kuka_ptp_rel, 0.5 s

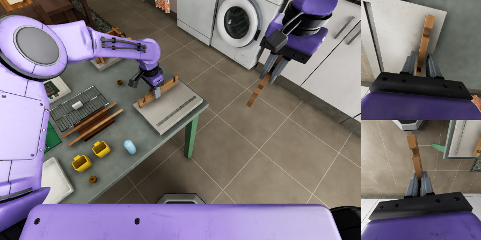R joints 158 47 44 112 -16 -105 116, 420 -219 330, 0 0 -100, 60 80 0, 11. L joints 116 3 28 72 -17 -61 2, 586 112 58, 0 0 -100, 74 68 0, 30. Torso joints 714. Base. Head 0 60. Camera 117 0 633, 50 0 -87, 0 -100 0

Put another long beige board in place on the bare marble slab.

R: PTP_REL {A1 -8.34, A2 -7.87, A3 3.13, A4 0.90, A5 -8.56, A6 16.21, A7 2.18}
R: GRIP(0.0)
L: PTP_REL {A1 8.93, A2 2.79, A3 1.71, A4 4.42, A5 3.31, A6 -6.57, A7 2.33}
